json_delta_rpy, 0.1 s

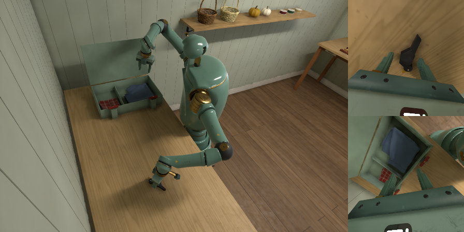R 424 -116 317, 7 -15 -99, -96 26 -11, 55. L 308 556 27, 12 -7 -99, 54 84 0, 65. Base. Camera 344 1116 1103, -9 -71 -70, -99 4 10

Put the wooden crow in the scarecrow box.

{"left": {"position": {"x": 0.7, "y": -0.9, "z": -3.1}}}
